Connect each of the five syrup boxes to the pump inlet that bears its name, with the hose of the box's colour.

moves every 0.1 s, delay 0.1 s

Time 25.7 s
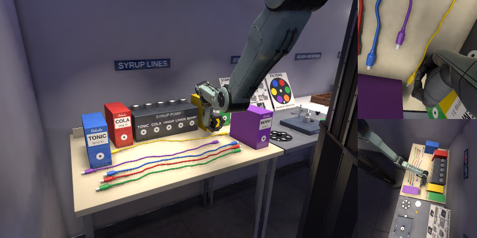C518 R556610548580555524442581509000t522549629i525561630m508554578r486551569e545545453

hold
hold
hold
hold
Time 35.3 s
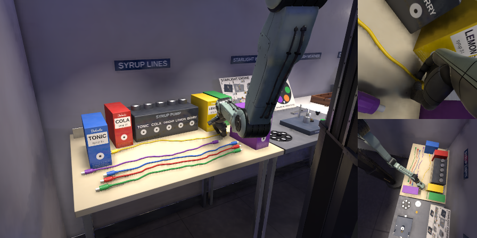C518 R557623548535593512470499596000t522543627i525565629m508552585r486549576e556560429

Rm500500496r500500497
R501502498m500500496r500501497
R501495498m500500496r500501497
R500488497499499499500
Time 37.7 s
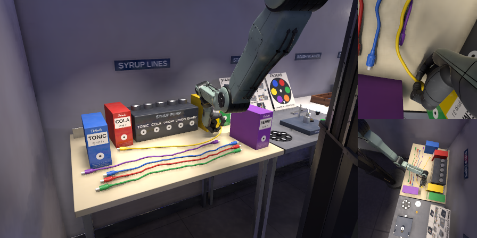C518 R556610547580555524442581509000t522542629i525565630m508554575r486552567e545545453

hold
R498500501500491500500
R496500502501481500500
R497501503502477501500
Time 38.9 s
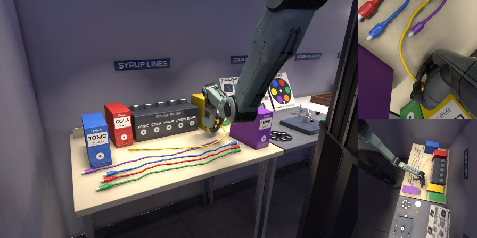C518 R554610554558554561444581482000t522542629i525565630m508554575r486552567e550552444

R498500503
R497500505500499500500
R497500505
R498500503
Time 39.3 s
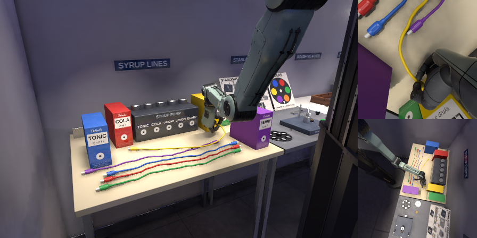C518 R553610555557554561444581482000t522542629i525565630m508554575r486552567e549551445

R498499503
R498499504
R498499504t501512495i501490495
Rt502514493i502488493
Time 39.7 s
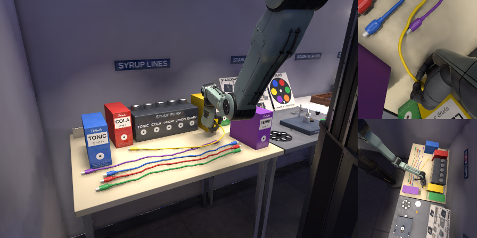C518 R552611556558554561444581481000t523542629i526565630m508554575r486552567e549550446

Rt502516492i503486492
Rt502518491i503485491
R498498503t503520489i504482489
R501497498t503521488i504481488
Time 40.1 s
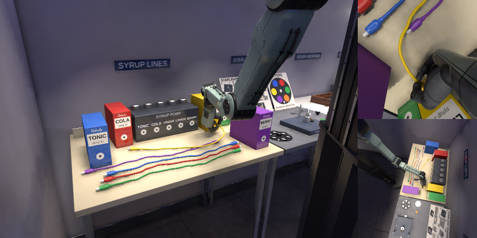C518 R552611556557554561444581481000t522543629i525565630m508554575r486552567e549550446

R503498493
R503500493t503521488
hold
Rt503519489i504483489
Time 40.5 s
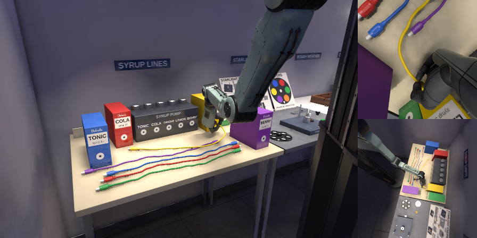C518 R553610554557554562444581482000t522543629i525565630m508554575r486552567e550552444

Rt502515492i503487492m500500499
Rt501511495i502490495r500501499
R501501500500501500500t501510495i502491496
R502502500500502500500m500500501
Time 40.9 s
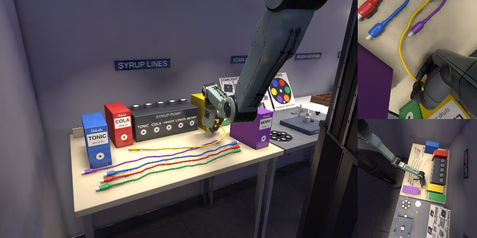C518 R553610554557554561444581482000t522543629i525565631m508554574r486552566e550552444

R501502500500502500500r500499501
hold
hold
hold
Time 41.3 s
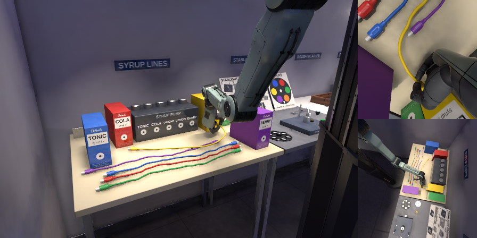C518 R554611554559554560443581483000t522542629i526565631m508554575r486552567e550552444

R499498502501498501500
R497496504
R497497504501499500500
R497499504
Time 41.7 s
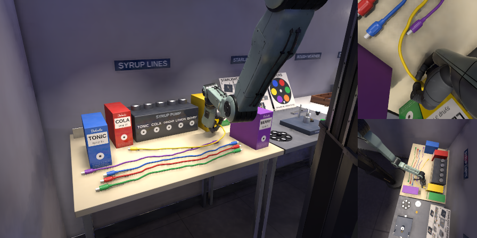C518 R553610555557554562443580483000t522542629i526565631m508554575r486552567e550552444

R497500504500499500500
R498499504
R498498504t501513493i501488493
Rt502515492i502487492
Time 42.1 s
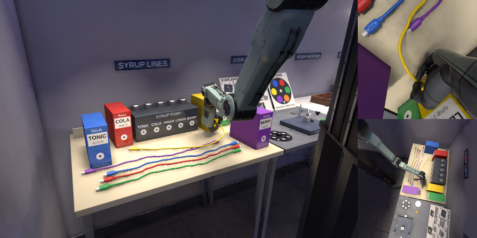C518 R552610556557554562443580482000t523542629i526565631m508554575r486552567e549551446

Rt502517491i503485491
Rt503519490i504483490
Rt503521488i504482488
R498498504t503522487i504481487
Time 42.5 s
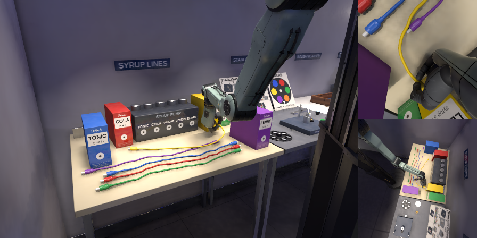C518 R552610556557554562443580482000t522542629i525565631m508554575r486552567e549551446

R501498500
R503498495t503522488
R503500494
hold
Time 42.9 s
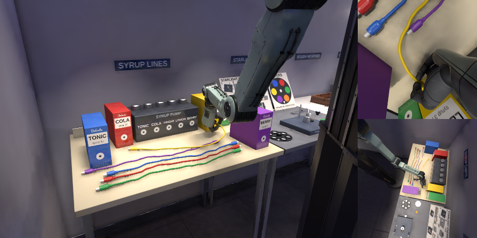C518 R553610555557554562443580482000t522543629i525565630m508554575r486552567e550552444

Rt502519489i503482489
Rt502515492i503486492m500500499r500501499
Rt501511495i501490495
Rt501510495i502491495
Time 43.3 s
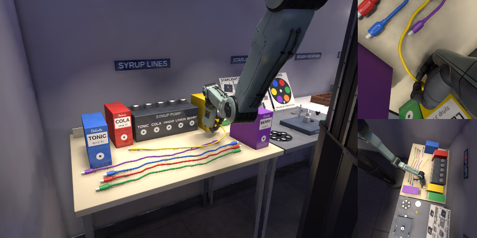C518 R553610555557554562443580482000t522543629i525565631m508554575r486552567e550552443

hold
R500502499500502500500i502490495m500500501r500500501
R501505498500503500500
R501504499
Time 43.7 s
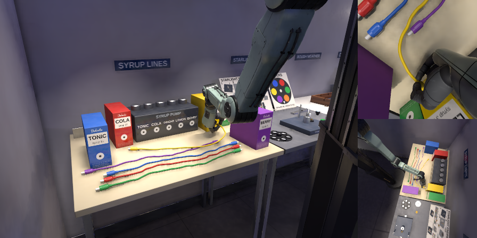C518 R553611554558554561443580484000t522542629i525565631m508554575r486552567e550552444

hold
hold
R498500502499499500500
R497501504499498499500
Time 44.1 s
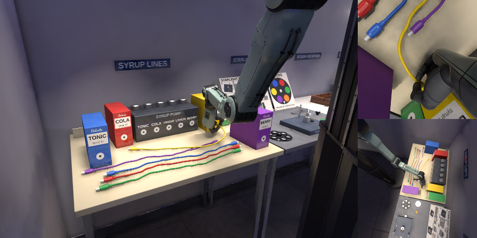C518 R554611554558554561443580484000t522542630i525565631m508554575r486553567e550552444

R497501504499498499500
R498502503
R498500504
R498500503
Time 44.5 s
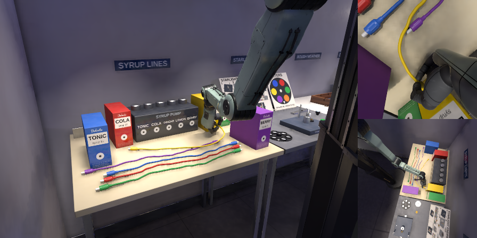C518 R553612556558554561444581482000t522542630i525565631m508554575r486553567e549551446

Rt501512494i502489494r500499500
R499500501i502490495
Rt501513493i502488493
Rt502515492i503487492
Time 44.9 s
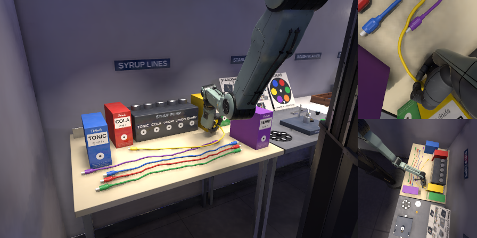C518 R552612557558554561444581482000t522542630i525565631m508554575r486552567e549550447

R500500501500499501500t502518490i503484490
R500500500503494501500t503520489i504482489
R499499500506489502500t503522487i504481487
R499498499507488502500
